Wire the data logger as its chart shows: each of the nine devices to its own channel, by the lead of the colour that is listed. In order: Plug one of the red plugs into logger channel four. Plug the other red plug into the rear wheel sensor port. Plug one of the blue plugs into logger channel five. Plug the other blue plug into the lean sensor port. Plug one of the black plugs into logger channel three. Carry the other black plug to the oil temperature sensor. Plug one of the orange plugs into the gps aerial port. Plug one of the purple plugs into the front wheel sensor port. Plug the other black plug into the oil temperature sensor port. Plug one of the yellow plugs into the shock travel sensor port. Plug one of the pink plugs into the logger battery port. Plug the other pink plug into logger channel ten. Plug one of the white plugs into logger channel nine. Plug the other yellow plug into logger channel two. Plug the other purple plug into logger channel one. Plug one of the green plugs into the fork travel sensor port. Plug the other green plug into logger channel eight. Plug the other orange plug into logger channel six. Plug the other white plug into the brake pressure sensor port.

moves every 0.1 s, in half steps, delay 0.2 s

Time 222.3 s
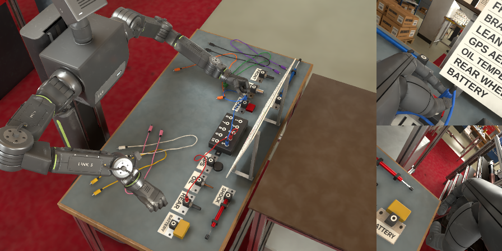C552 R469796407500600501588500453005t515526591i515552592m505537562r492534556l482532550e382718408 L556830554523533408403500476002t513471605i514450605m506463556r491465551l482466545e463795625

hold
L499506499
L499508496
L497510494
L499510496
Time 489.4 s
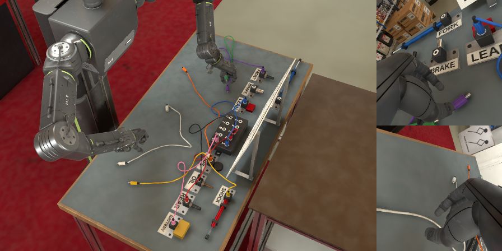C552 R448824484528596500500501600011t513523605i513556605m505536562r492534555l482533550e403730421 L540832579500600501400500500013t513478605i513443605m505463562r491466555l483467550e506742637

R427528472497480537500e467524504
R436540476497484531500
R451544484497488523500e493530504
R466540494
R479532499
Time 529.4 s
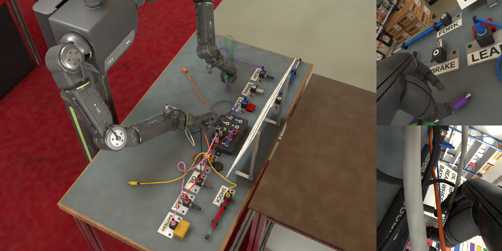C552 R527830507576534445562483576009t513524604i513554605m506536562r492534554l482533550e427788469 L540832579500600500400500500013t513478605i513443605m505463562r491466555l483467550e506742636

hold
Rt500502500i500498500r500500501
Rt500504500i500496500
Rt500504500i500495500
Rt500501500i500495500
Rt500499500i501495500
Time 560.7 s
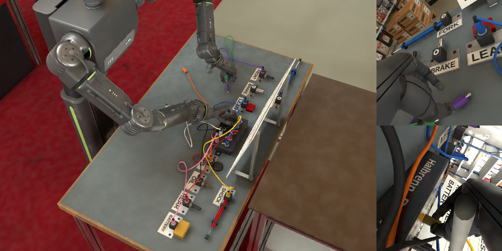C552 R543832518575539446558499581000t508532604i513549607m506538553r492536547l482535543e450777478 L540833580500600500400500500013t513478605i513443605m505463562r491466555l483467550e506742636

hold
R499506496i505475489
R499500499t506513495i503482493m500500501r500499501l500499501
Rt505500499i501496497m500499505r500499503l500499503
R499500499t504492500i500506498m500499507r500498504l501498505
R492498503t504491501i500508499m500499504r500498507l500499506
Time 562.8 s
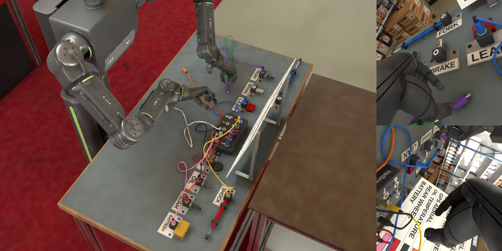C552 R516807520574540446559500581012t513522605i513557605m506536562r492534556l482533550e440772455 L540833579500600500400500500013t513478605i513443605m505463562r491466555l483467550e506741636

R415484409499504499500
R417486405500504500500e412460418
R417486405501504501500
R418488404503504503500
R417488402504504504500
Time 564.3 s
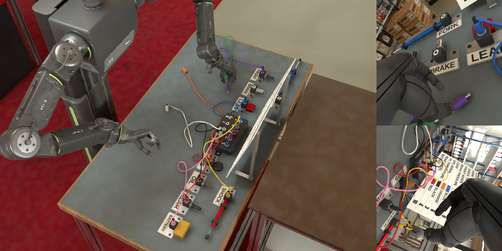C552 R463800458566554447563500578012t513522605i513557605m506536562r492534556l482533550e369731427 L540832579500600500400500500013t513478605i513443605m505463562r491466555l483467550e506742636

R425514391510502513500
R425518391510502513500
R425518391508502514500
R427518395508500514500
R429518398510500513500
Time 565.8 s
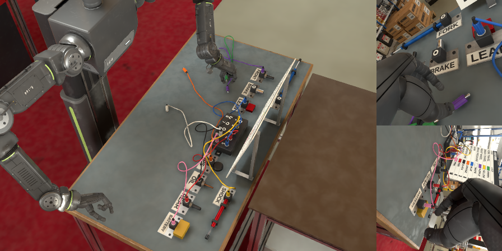C552 R428809405555571457563499578012t513522605i513557605m506536562r492534556l482533550e362714430 L540832579500600501400500500013t513478605i513443605m505463562r491466555l483467550e506742636

hold
Re490502504
Re483506508
Re479510510
R499502501
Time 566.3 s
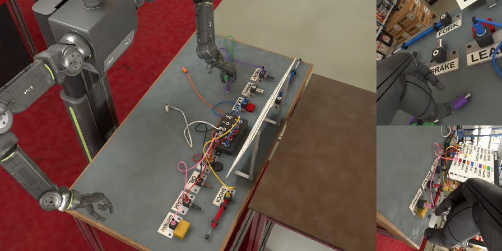C552 R429809405555571456563500578012t513522605i513557605m506536562r492534556l482533550e361715431 L540832579500600500400500500013t513478605i513443605m505463562r491466555l483467550e506741636

Re482510510
Re480512511
hold
hold
hold
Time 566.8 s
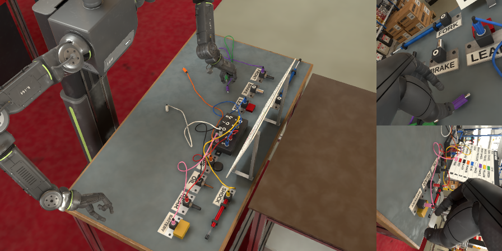C552 R429809405555571456563500578012t513522605i513557605m506536562r492534556l482533550e358718433 L540832579500600501400500500013t513478605i513443605m505463562r491466555l483467550e506742636

hold
R486500503499502499500
R469500506499504499500
R445500510500512500500e484470513
R425502513500520500500
R415502514500530500500e480458520
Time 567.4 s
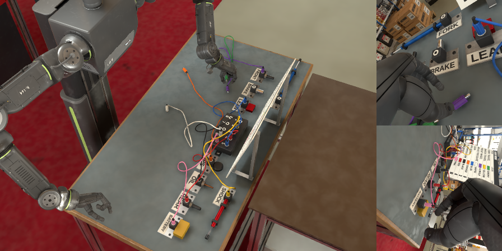C552 R427809405555571455564500577012t513522605i513557605m506536562r492534556l482533550e356717433 L540832579500600501400500500013t513478605i513443605m505463562r491466555l483467550e506742636

R418502514500536500500
R422500513499540501500
R428498513499542501500
R431498513499542501500
R431500513500542500500
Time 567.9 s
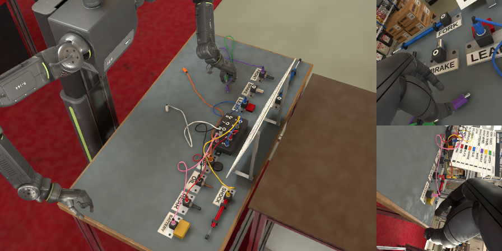C552 R410809407544571445579500562012t513522605i513557605m506536562r492534556l482533550e352710438 L540832579500600501400500500013t513478605i513443605m505463562r491466555l483467550e506741636

R426500511500542500500e460486542
R422500513500540500500
R415500514500536500500
R414502513500530500500
R426504511500520500500e480488525
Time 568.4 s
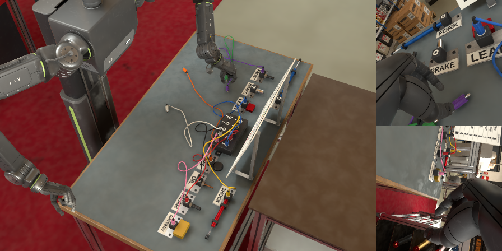C552 R391808409522571433595500531012t513522605i513557605m506536562r492534556l482533550e343706447 L540832579500600501400500500013t513478605i513443605m505463562r491466555l483467550e506742636

R446510508500512500500
R470508504
hold
hold
R499508501
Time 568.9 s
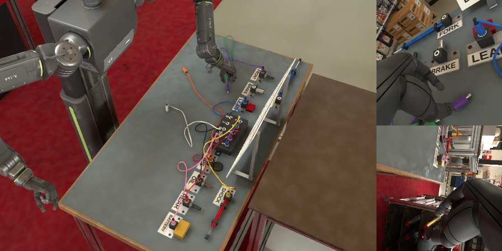C552 R378808411514571431598500519012t513522605i513557605m506536562r492534556l482533550e340704450 L540832579500600501400500500013t513478605i513443605m505463562r491466555l483467550e506741636

hold
L499508501t500498500i500501500
L497514503t500499500
L497520503
L496530504
L496536504
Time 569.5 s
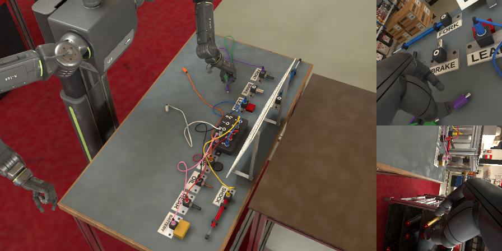C552 R378808411513571431598500519012t513522605i513557605m506536562r492534556l482533550e340704450 L540832579500600500400500500011t513477605i513444605m505463562r491466555l483467550e506741636

L497542506
L496544504
L499540504
L497534503
L499524501
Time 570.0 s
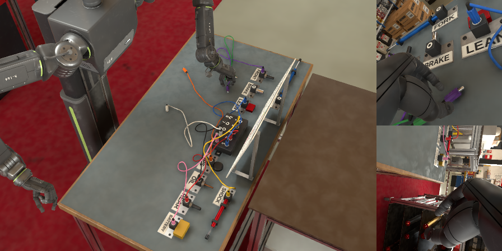C552 R378808411513571431598500519012t513522605i513557605m506536562r492534556l482533550e340704450 L539840580500600501400500500011t513477605i513444605m505463562r491466555l483467550e506745634

L499518501
hold
L499510501
hold
Lt499495500i500505500
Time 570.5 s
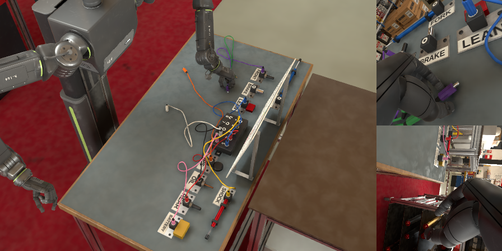C552 R378808411513571431598500519012t513522605i513557605m506536562r492534556l482533550e340704450 L539842580500600501400500500011t513477605i513444605m505463562r491466555l483467550e507747633

hold
Li500506500
Lt500495500i500506500
Lt500495500i500506500
Lt500498500i500503499
Lt501496498i501507497m500500499r500500499
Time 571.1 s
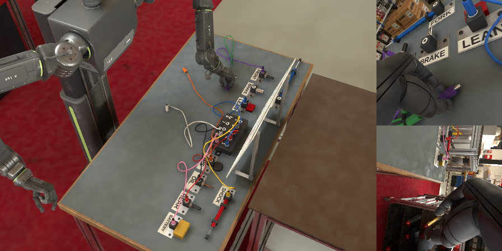C552 R378808411513571431598500519012t513522605i513557605m506536562r492534556l482533550e340704450 L539842580500600500400500500004t512472605i513449606m505463562r491466555l483467550e507747633

Lt501494498i502508497m500500497r500500497l500500498
L500510503494500500500t501492498i501508498
L500508503486500500500l500500498
L499508504475500500500m500500497r500500498l500500498
L500508506466500500500r500500498
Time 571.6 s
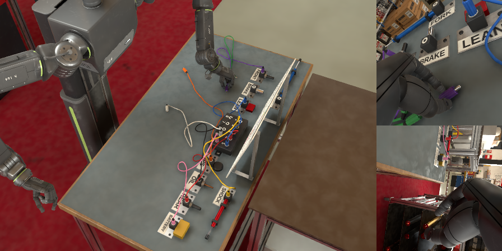C552 R378808411514571431598500519012t513522605i513557605m506536562r492534556l482533550e340704450 L539842580500600497400500499003t512472605i513451606m505463560r491466553l482467548e506747634

L499508507460500500500
L500508508458500500500m500500498r500499498l500499499
L500508508458500500500
L500508508459500499500
L499510507462500499500
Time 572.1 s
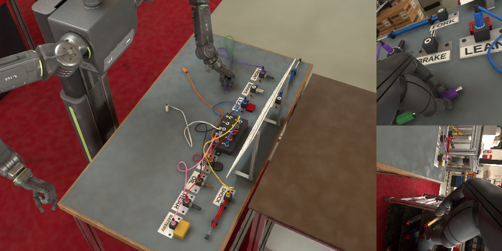C552 R378808411514571431598500519012t513522605i513557605m506536562r492534556l482533550e340704450 L539842580500595470400500499003t512472605i513451606m505463557r491465550l482466546e500746641

L499510507466500500500
L499510504475502500500
L499510504
hold
hold
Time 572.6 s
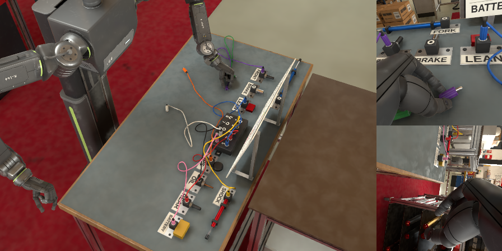C552 R378808411514571431598500519012t513522605i513557605m506536562r492534556l482533550e340704450 L539842581500586450400500500002t512472605i513451606m505463556r491465550l482466545e496748644

hold
hold
L500512500
L500516500t501493498i501506498
L499518501
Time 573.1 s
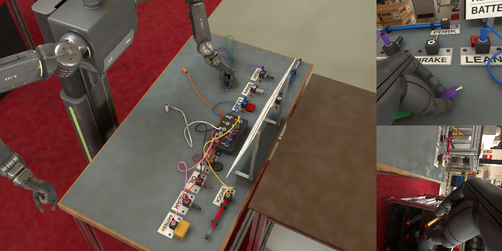C552 R378808411514571431598500519012t513522605i513557605m506536562r492534556l482533550e340704450 L539842581500586449400500500002t513472605i513451606m505463556r491465550l482466545e496748645

L499518501t500494498e493512501
Lt499494498
hold
Lm500500501
Lr500500501
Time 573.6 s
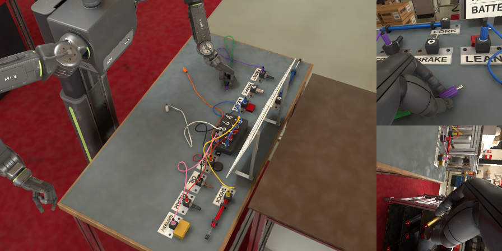C552 R378808411514571431598500519012t513522605i513557605m506536562r492534556l482533550e340705450 L539843581500586449400501500002t514471605i513450606m505463556r491465550l482466545e495749645

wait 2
L500516497
L500514494
L501514493
L500514492e496510499
hold
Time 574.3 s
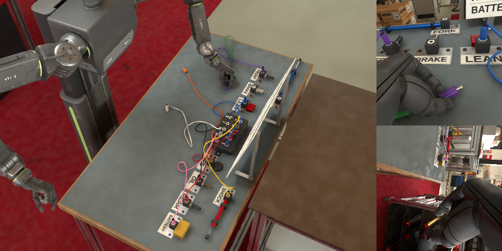C552 R378808411514571431598500519012t513522605i513557605m506536562r492534556l482533550e340705450 L539843581500586449400501500002t513472605i513451606m505463557r491465551l482466545e495749645

L500514494
hold
hold
L500502494t499494498i501507498
L499490493t499493498r500500499
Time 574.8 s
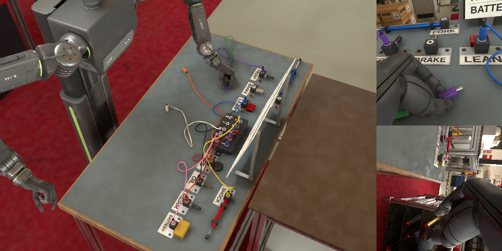C552 R378808411514571431598500519012t513522605i513557605m506536562r492534556l482533550e340705450 L539843580500586449400500500002t513471604i513450606m505463557r491465551l482466545e494750645

L497466489503502500500i501508498m500500499
L494448483506508500500t501493498
L493440473516516499500
L494440466523526497500
L494452466528532497500
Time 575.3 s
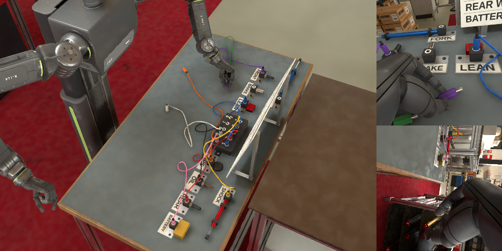C552 R378808411513571431598500519012t513522605i513557605m506536562r492534556l482533550e340704451 L538834577498588452400501504002t511472604i513451606m505463556r491465550l482466545e495744647

L494462466528536497500
L494470466530536496500
L496476467530536493500
L494480469530536490500
L494484472528536489500
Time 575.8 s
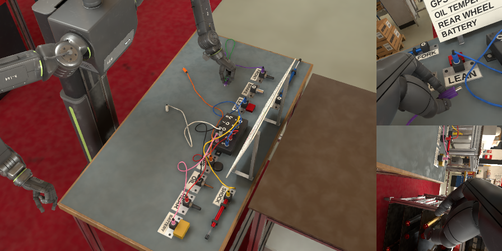C552 R378808411513571431598500519012t513522605i513557605m506536562r492534556l482533550e340704451 L537824570492596474404500529002t512472604i513451606m505463556r491465550l482466545e499738646

L494486472527536487500
L494488472527536487500
L496490473527534484500e525492475
L494494475525534483500
L496494473524534482500
